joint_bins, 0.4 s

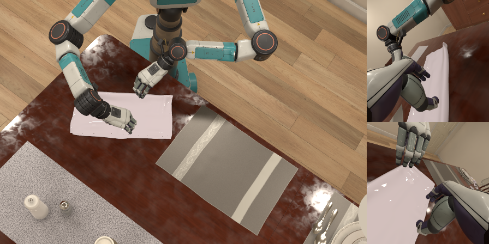R joints 50 50 -33 84 93 -85 -62, 543 -285 68, 0 0 -100, 18 98 0, 61, tips 15 9 122, 21 86 123, 4 86 123, -13 87 119, -28 87 105. L joints 83 16 -96 116 39 -53 45, 409 -177 83, 16 -12 -98, -38 91 -18, 54, tips 15 -13 122, 21 -82 123, 4 -82 123, -13 -83 119, -28 -84 106. Torso joints 320. Camera 1191 -333 1557, -38 18 -91, 17 98 12

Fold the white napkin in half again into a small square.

127 129 129 128 129 128 127 168 128 128 128 128 128 128 128 128 128 128 128 128 127 128 128 152 100 113 77 224 171 34 149 128 128 128 128 128 128 128 128 128 128 128 128 128 128 128 128
